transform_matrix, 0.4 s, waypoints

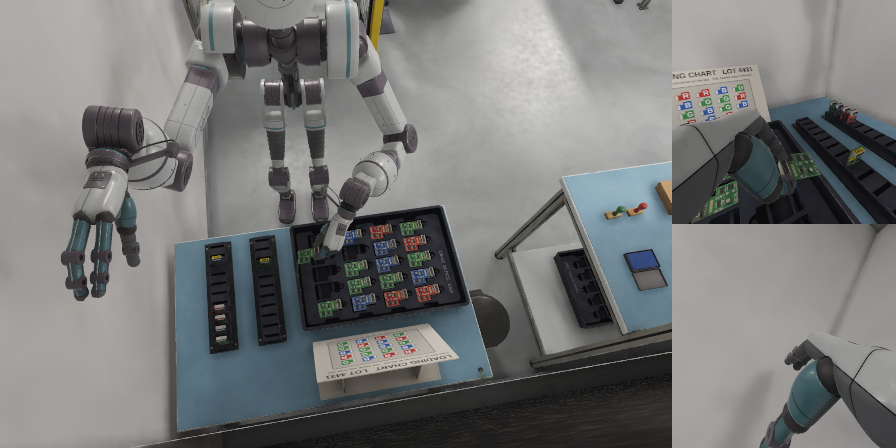R 930 -234 903, 81 0 -59, 59 -1 81, 119, tips 21 -14 152, 30 130 154, 6 130 154. L 626 86 133, 9 -49 -87, -99 3 -12, 13, tips 22 -35 153, 23 -80 155, 9 -56 78. Base. Camera 1155 101 1582, -40 3 -92, 5 100 2
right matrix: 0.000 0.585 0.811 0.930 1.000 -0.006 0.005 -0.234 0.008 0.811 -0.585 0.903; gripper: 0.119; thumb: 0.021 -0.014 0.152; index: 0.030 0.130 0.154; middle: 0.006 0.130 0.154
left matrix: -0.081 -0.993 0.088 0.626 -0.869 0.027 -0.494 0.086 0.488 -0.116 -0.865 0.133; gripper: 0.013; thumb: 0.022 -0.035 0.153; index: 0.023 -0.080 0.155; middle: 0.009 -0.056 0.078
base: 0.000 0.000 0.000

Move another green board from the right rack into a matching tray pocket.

right matrix: 0.000 0.585 0.811 0.930 1.000 -0.006 0.004 -0.233 0.007 0.811 -0.585 0.903; middle: 0.006 0.130 0.155
left matrix: 0.088 -0.994 0.072 0.606 -0.802 -0.114 -0.587 0.137 0.591 -0.006 -0.806 0.104; gripper: 0.000; thumb: 0.025 -0.053 0.148; index: 0.026 -0.062 0.149
